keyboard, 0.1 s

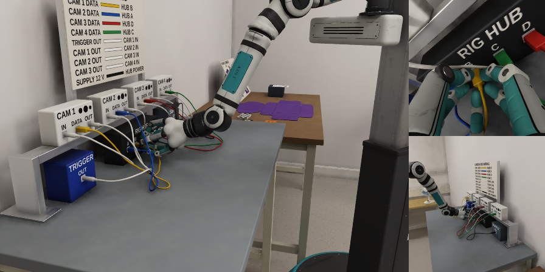R -185 347 1080, -89 37 26, 36 93 -11, 24, tips 0 -20 147, 19 -6 146, 12 16 147, -12 16 147, -19 -6 147. Base. Camera 401, 0 29 96, 100 0 0

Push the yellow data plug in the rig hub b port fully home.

> a2 r1 w1 x8 thumb 0 1 0 index -3 1 0 middle -1 -2 0 ring 1 -2 0
